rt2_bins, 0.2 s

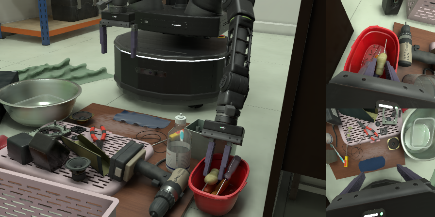R 458 -51 286, 0 0 -100, 0 -100 0, 110. L 732 405 59, 56 0 -83, 0 -100 0, 30. Camera 1575 596 615, -85 -35 -39, -40 92 3

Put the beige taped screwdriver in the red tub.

0 128 128 128 128 128 128 0 128 128 129 128 128 128 150
